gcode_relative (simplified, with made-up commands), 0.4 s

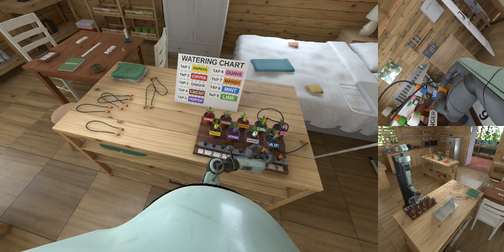R 535 -243 911, 88 -46 -8, -46 -89 0, 1, tips 23 42 128, 25 69 130, 8 54 76, -13 52 67. Base. Camera 102 18 1548, 59 15 -79, 25 -97 0

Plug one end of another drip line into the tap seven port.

G91 G1 X3.3 Y-1.1 Z-6.3 A0.0 B0.0 C0.0 S0.0
M100 (thumb) -0.3 1.4 -0.9
M100 (index) 0.1 -1.2 -0.2
